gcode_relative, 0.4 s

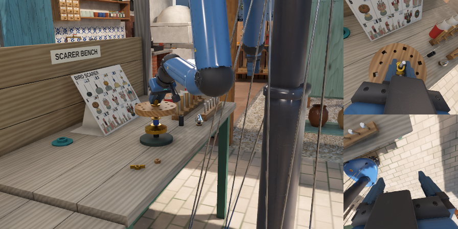R 243 -703 206, 0 0 -100, 0 -100 0, 94. L 391 13 178, 62 -34 -71, -48 -88 1, 23. Base. Camera -360 993 464, 54 -79 -27, -83 -56 -2

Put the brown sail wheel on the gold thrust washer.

T2 G91 G1 X0.6 Y-1.2 Z-10.1 A0.0 B0.0 C0.0 S10.2
